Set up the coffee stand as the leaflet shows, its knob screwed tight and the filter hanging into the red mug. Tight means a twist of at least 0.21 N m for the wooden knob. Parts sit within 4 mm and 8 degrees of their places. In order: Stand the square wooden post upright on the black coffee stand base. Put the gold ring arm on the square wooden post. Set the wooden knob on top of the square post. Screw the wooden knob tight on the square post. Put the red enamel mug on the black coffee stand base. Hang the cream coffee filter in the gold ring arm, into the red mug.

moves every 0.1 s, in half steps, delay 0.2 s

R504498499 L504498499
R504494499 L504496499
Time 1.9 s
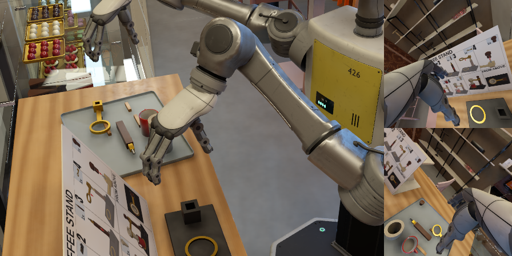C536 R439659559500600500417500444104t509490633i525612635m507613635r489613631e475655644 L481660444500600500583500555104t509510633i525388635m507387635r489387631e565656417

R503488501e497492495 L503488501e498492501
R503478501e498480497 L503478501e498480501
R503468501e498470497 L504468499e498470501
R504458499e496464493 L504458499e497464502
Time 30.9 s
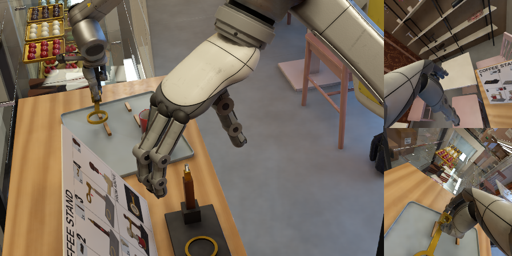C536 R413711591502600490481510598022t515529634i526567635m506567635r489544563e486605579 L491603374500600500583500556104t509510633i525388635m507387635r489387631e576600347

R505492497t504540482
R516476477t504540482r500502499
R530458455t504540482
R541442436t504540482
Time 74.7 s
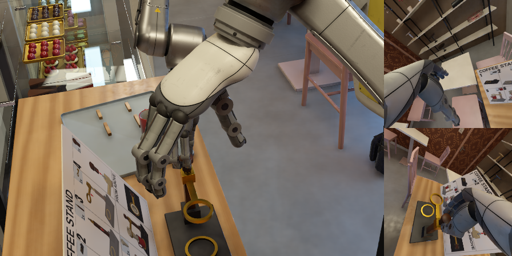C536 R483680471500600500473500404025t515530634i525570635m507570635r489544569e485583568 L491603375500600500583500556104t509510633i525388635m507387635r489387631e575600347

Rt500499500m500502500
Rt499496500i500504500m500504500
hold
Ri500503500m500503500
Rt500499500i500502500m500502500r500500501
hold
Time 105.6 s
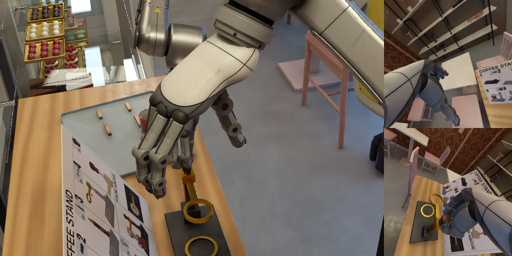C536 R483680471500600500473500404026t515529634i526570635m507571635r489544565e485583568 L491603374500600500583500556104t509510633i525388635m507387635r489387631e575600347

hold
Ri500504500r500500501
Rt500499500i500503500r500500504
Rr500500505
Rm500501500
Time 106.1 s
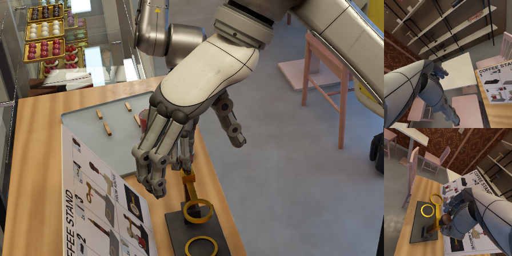C536 R483680471500600500473500404034t514525634i526575635m507576635r489543566e485583568 L491603374500600500583500556104t509510633i525388635m507387635r489387631e575600347

Rr500500503
hold
Rt500503500i500497500m500497500
Rt501504500i500496500m500496500
Ri500496500m500496500
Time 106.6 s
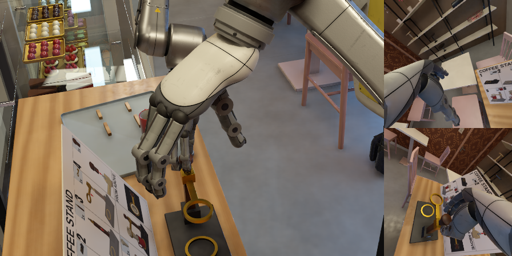C536 R483680471500600500473500404035t514525634i526576635m507576635r489543571e485583568 L491603374500600500583500556104t509510633i525388635m507387635r489387631e575600347

Rt500503500i500496500m500496500
Rt500503500i500496500m500496500
Rt500500501
Rt500505499i499499499
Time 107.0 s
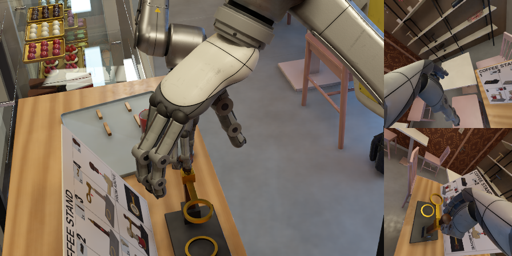C536 R483680471500600500473500404026t515529634i526571635m507572635r489543571e485583568 L491603375500600500583500556104t509510633i525388635m507387635r489387631e575600347

Rt501514496i499495498m500495497r500500497
Rt502523492i498491497m500491496
Rt502521493r500500497
Rt502522493i498489497m499489496r500500497
Rt501521493r500500497
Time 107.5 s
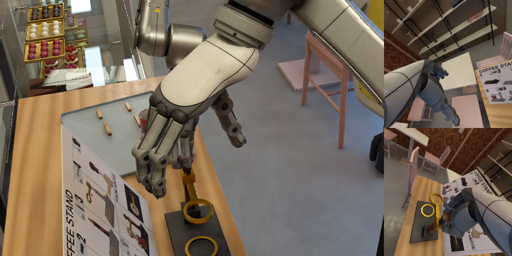C536 R483680471500600500473500404022t516532633i525569635m507570634r489543568e485583568 L491603375500600500583500556104t509510633i525388635m507387635r489387631e575600347

Rt501521493i499489497r500500497
Rt501521493i499490497r500501497
Rt501520494m500491497r500501497
Rt500510498i499495499m500495499r500500499
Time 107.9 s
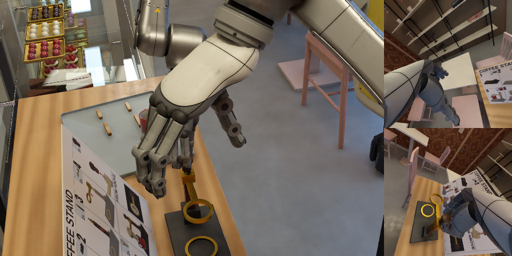C536 R483680471500600500473500404021t515532634i526568635m506569634r489544564e485583568 L491603374500600500583500556104t509510633i525388635m507387635r489387631e575600347

Rt500500499i499500500m500499500r500499502
Rt500499500i500501500m500501500
hold
Ri500501500m500501500
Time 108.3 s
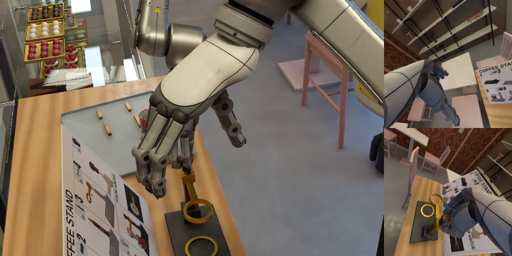C536 R483680471500600500473500404025t515529634i525570635m506570635r489543565e485583568 L491603374500600500583500556104t509510633i525388635m507387635r489387631e575600347

Rt500500499i500502500m500502500
Rt500497500i500504500m500505500
Rt499496500
hold
Ri500502500r500500503
Ri500502500r500500504
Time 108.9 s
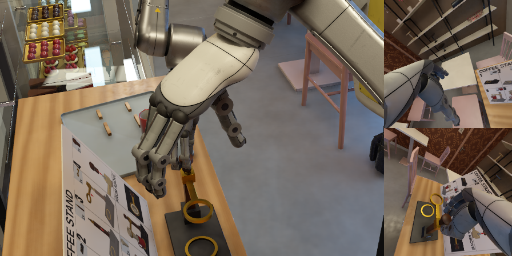C536 R483680471500600500473500404033t514526634i526574635m506575635r489543565e485583568 L491603374500600500583500556104t509510633i525388635m507387635r489387631e575600347

Rm501501500r500500505
hold
Ri500501500
Rt500503500i500498500m500497500r500500501
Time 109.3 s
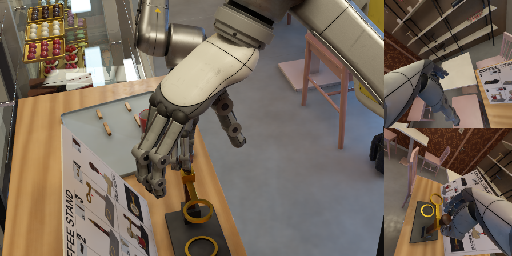C536 R483680471500600500473500404035t514525634i526576635m507576635r489543570e485583568 L491603374500600500583500556104t509510633i525388635m507387635r489387631e575600347

Rt501504500i500497500m500495500
hold
Rt501503500i500497500m500495500
Rt500503500i500497500
Rt500500501i500497500
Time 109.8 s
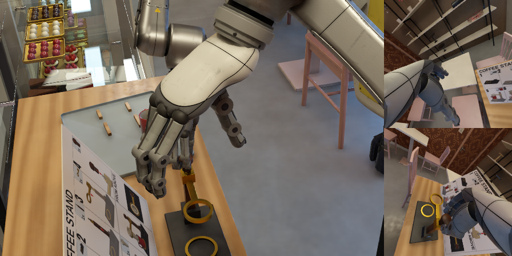C536 R483680471500600500473500404027t515529634i526573635m507571635r489543571e485583568 L491603375500600500583500556104t509510633i525388635m507387635r489387631e575600347

Ri500501500m500499500
Rt500508498i500499499m500496498r500500499
Rt501517495i499495499m500493497r500500497
Rt502521493i499492498m499490496
Rt501520493i499492498r500500497
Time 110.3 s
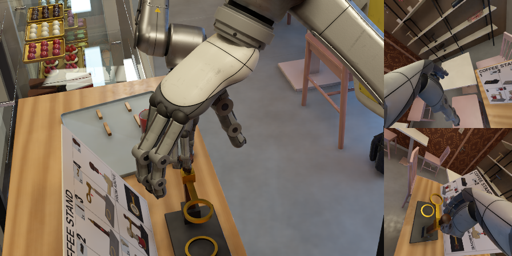C536 R483680471500600500473500404023t515531634i525570634m507570635r489543570e485583568 L491603374500600500583500556104t509510633i525388635m507387635r489387631e575600347

Rt500509497i499497499m500495498r500500499
Rt500499500i500501500m501500500r500500502
Rt500499500m501501500
Rt500499500i500502500m500501500
Rt500499500m500502500
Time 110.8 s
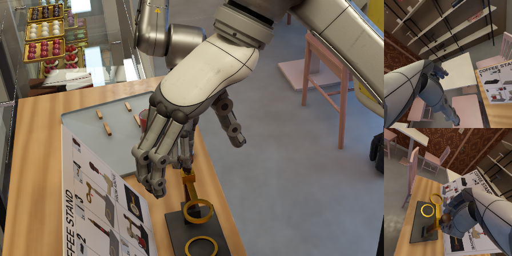C536 R483680471500600500473500404024t515530634i525570635m507570635r489543569e485583568 L491603374500600500583500556104t509510633i525388635m507387635r489387631e575600347

Rt500499500i500502500
Rt499497500i500503500m500504500
Ri500502500m500503500
Rm500503500
Ri500501500m500502500r500500501
Rt500499500i500502500
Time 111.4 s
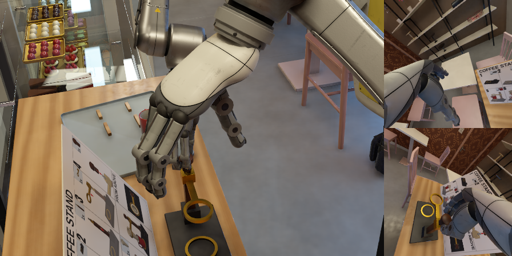C536 R483680471500600500473500404033t515526634i525574635m507575635r489543570e485583568 L491603374500600500583500556104t509510633i525388635m507387635r489387631e575600347

Ri500502501
Ri500502501
hold
Rt500503500i500498500m500497500
Rt501504500i500495500m500495500
Ri500495500
Rt500503500i500495500m500495500
Rt500503500i500496500
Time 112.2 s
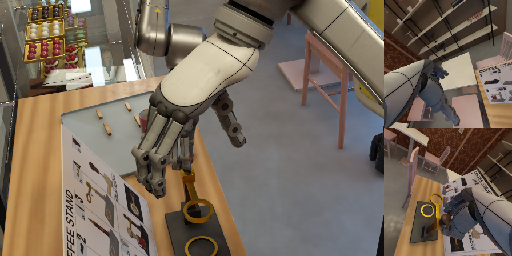C536 R483680471500600500473500404029t515528634i525573635m507573635r489543571e485583568 L491603374500600500583500556104t509510633i525388635m507387635r489387631e575600347

Rt500502500i500498500m500499500
Rt500509498i499496499m499496498r500501498
Rt501516496i499493498m499493497r500500497
Rt501515496r500500497
Rt501515496i499492498m500492498r500500497
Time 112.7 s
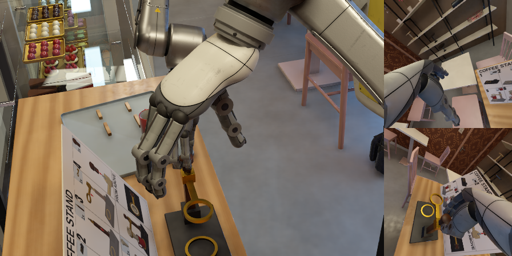C536 R483680471500600500473500404024t515530634i525569635m507570635r489544570e485583568 L491603374500600500583500556104t509510633i525388635m507387635r489387631e575600347

Rt501515496r500500497
Rt501514497r500500497
Rt501513497i499493498m500494498r500501497
Rt500507498i500497499m500497499r500500499
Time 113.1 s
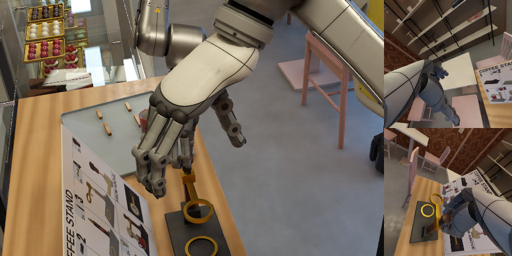C536 R483680471500600500473500404022t515531634i525568635m507569635r489544566e485583568 L491603375500600500583500556104t509510633i525388635m507387635r489387631e575600347

Rt500500499i500501500m500501500r500500502
hold
Rt500499500i500501500m500501500
Ri500501500m500501500
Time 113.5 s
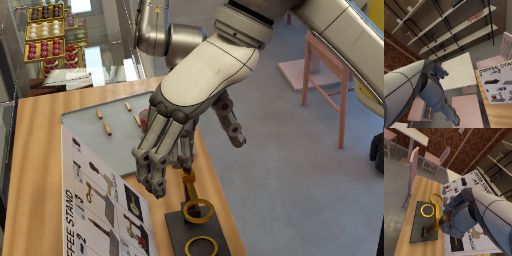C536 R483680471500600500473500404025t515529634i526570635m507570635r489544566e485583568 L491603374500600500583500556104t509510633i525388635m507387635r489387631e575600347

Rt500499500i500501500m500501500
Rt499496500i500505500m500505500
Ri500506500m500506500r500500502
Rr500500503
Rt500499500m500502500r500500504
hold
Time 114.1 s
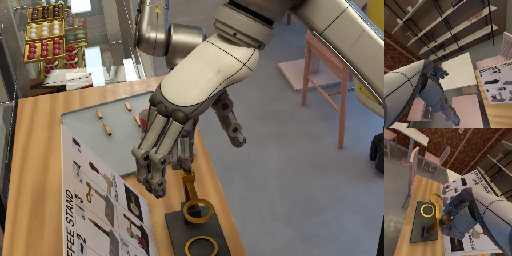C536 R483680471500600500473500404033t514525634i526574635m507575635r489544567e485583568 L491603374500600500583500556104t509510633i525388635m507387635r489387631e575600347

hold
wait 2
Rt500503501i500496500m500496500
Rt501504501i500495500m500495500
Rt501505500i500495500m500495500
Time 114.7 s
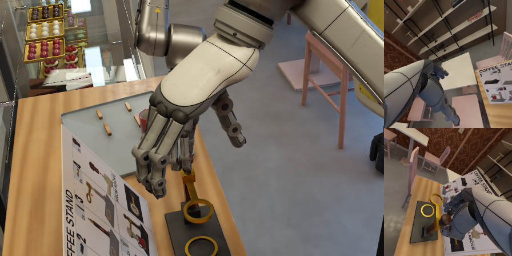C536 R483680471500600500473500404036t514525634i526576636m507577635r489544571e485583568 L491603374500600500583500556104t509510633i525388635m507387635r489387631e575600347

Rt501506500i500495500m500495500
Rt500505499i500498499m500498499
Rt501511497i499495498m500496498r500500498
Rt502519494i499492497m500492496r500500497
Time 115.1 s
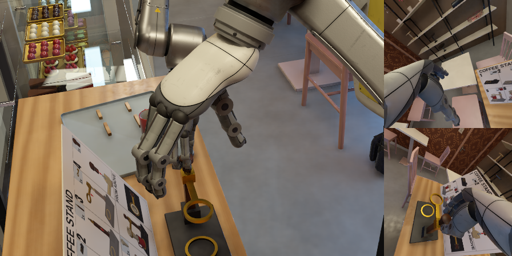C536 R483680471500600500473500404025t515529635i526570636m507571636r489544571e485583568 L491603375500600500583500556104t509510633i525388635m507387635r489387631e575600347

Rt502521493i499491497m500491496r500500497
Rt502521493i499490497m499490496r500500497
Rt502522493i498489497r500500497
Rt502522493m499490496r500500497
Rt502522493r500501497
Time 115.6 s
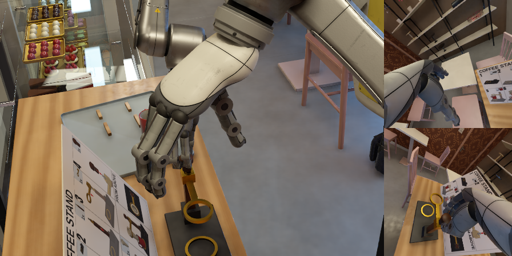C536 R483680471500600500473500404022t516532634i526569635m506570634r489544567e485583568 L491603375500600500583500556104t509510633i525388635m507387635r489387631e575600347

Rt501521493i498490497m500491497r500501497
Rt501511497i499495499m500495499r500500499
Rt500501500i501500500m500501500r500499502
Rt500499500i500501500
